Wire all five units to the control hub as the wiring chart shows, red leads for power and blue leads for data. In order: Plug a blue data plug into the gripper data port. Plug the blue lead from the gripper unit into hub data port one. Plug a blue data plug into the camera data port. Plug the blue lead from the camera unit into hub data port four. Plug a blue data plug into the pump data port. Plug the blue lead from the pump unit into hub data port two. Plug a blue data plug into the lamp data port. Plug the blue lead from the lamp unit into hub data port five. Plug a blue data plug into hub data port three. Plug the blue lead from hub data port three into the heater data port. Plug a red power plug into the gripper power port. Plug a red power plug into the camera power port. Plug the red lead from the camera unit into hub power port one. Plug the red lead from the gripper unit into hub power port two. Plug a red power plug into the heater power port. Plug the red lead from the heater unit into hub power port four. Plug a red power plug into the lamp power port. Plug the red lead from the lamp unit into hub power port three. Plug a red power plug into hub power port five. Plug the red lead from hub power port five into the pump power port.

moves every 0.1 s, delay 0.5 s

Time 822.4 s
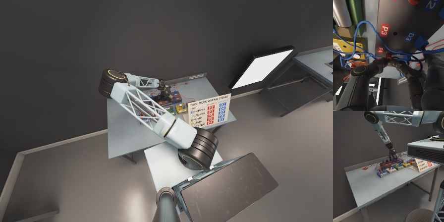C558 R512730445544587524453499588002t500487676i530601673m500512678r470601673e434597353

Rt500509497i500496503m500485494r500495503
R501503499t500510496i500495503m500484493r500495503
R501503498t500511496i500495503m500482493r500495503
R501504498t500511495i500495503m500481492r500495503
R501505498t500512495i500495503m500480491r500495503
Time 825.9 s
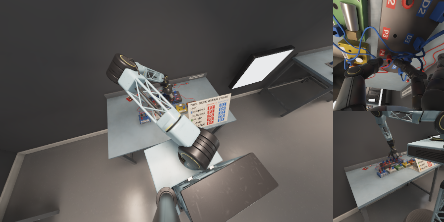C558 R511730444528595510456503590027t500474676i530624657m500524678r470625657e447586364

R500505500
R500505500499500501500
hold
hold
hold
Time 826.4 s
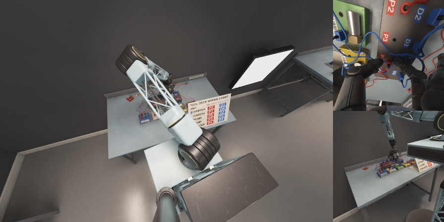C558 R511732444515599504456503590027t500474676i530624657m500524678r470625657e458580372

R499499499
R498498499
R496498498m500500501
R495499498
R495501498
R496502498
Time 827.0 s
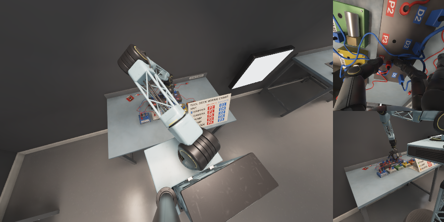C558 R511734444514599503456503590026t500474676i530624657m500524678r470625657e460581374

R497503498
R498504499
Rm500500499
hold
hold
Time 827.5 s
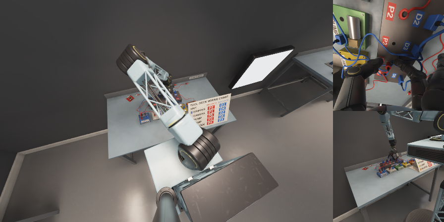C558 R509733443514599503456503590027t500474676i530624657m500524679r470625657e459580373

hold
hold
R500501500
R500502500
hold
R500502500
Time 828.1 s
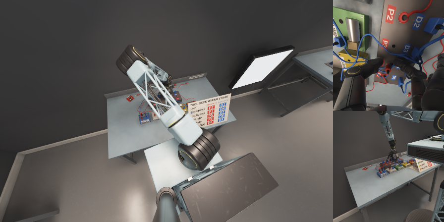C558 R508734443514599503456503590026t500474676i530624657m500523678r470625657e459581373

R500502500
R500503500m500501501
hold
R500502499
R500502499
R501502500
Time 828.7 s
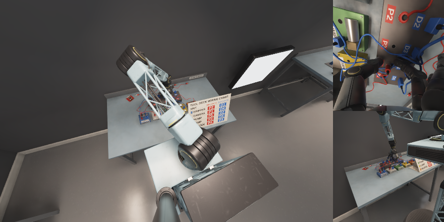C558 R508735443514599503456503590026t500474676i530624657m500523678r470625657e459581373

R501502500
R500503500
R500500500
hold
hold
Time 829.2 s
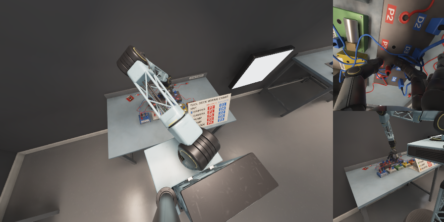C558 R508736443514599503456503590027t500474676i530624657m500524678r470625657e459582373

hold
hold
Rm500500499
hold
R500500499
hold
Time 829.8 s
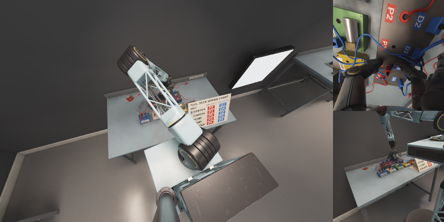C558 R508736443514599503456503590027t500474676i530624657m500524678r470625657e459582374

hold
R500499500m500500501
hold
R500500500
hold
R501500501
R502500502
R504500502
R504500502
R505500503
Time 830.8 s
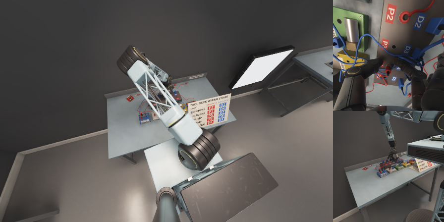C558 R508736443514599503456503590027t500474676i530624657m500524678r470625657e459582373

R505500503
R506500503
R506500503
R506500503
R505500503
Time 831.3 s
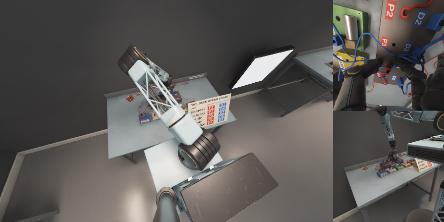C558 R509736444514599503456503590027t500474676i530624657m500524678r470625657e460582374

R505500503
R505500503
R506500503
R506500503
R506500502
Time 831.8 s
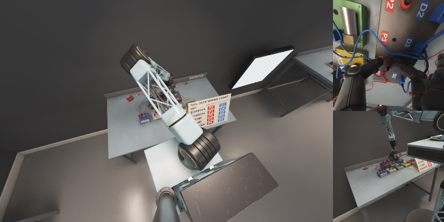C558 R512736445514599503456504590026t500474676i530624657m500524678r470625657e462582376

R506500502
R505500503
R505500503
Rm500501500
hold
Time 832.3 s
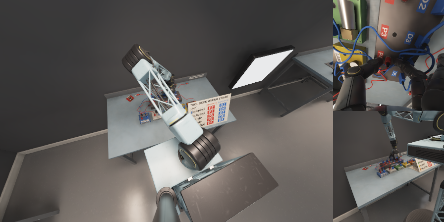C558 R515736447514599503456504590026t500474676i530624657m500523678r470625657e464582377

hold
R501498500t500503500m500498500
R501496500t500503499i500500501m500496499
R501494500t500510497i500496504m500484495r500497503e497498497
R501492500t500518493i500493506m500472488r500493506
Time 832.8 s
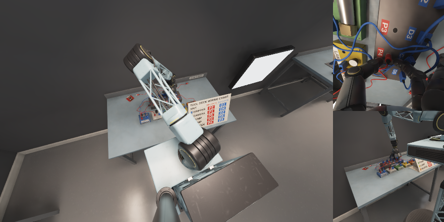C558 R517736447514599503455504589026t500474676i530624657m500523678r470625657e466583379

R500491500t500499501i500501500m500502501r500500499
R499491500t500495503m500512505
R497491499t500491504m500519507r500505496
R496491498t500496502m500514504
R495493497m500510502
R495496497
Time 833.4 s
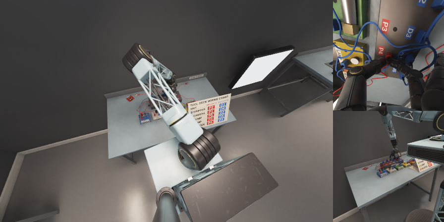C558 R517733447514599503456504589000t500485672i530620661m500505672r470621661e465582378

R495498498m500503501
R496499498m500501500
R497500499m500499500
Rm500497499
R500500500m500496499
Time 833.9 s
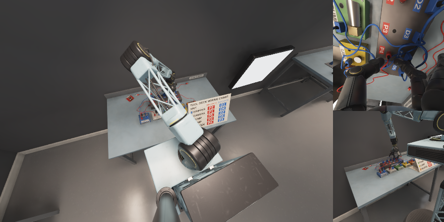C558 R515729447514599503456503590025t500477676i530624657m500525679r470625656e464578375

Rm500496499
Rm500496499
hold
Rt500503500m500497500
R500500499t500506500m500495500
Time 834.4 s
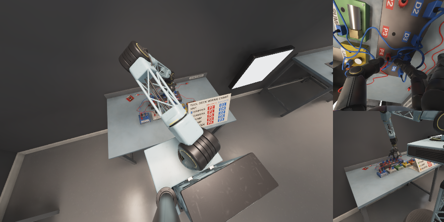C558 R514729446514599503456504590025t500477676i530624657m500525679r470625657e463578374

R500500498m500495500
R500501498t500506500m500494500
Rt500506500m500494500
Rt500506500m500495500
R500501500t500506500m500494500
Rt500501499m500498499
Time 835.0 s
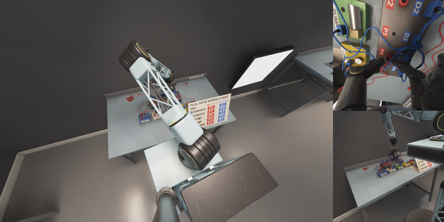C558 R514729446514599503456504590017t500479676i530624657m500519678r470625657e463577374

Rt500506498i500498502m500491497r500498501
R501502500t500510495i500494505m500484493r500495505
R501503500t500514494i500493506m500479490r500493506
R500503499t500514494i500492506m500479490r500492506
R500504499i500492506r500492506
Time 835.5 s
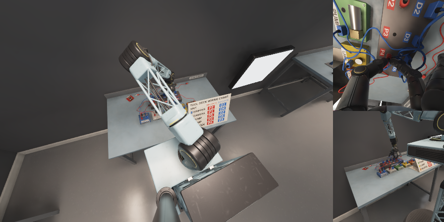C558 R514729445514599503456504590004t500486676i530624657m500513679r470625657e463577374

Ri500492506r500492506
R501505499i500492505r500492505
R500506499i500492505r500492505
R500506498i500492505m500479491r500492505
R500506498i500492505r500492505
